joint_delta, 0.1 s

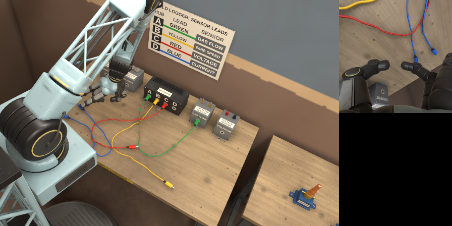R joints 0 52 23 124 -24 11 -113, 500 237 92, -13 21 -97, -87 44 21, 27, tips 0 -26 158, 30 125 157, 0 24 160, -30 125 156. Torso joints 716. Base. Camera -102 -538 1227, 53 35 -77, 67 -73 13

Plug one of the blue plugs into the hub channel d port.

R421494488515383484596499t500500499i500501500m500500499r500500500 B500500500
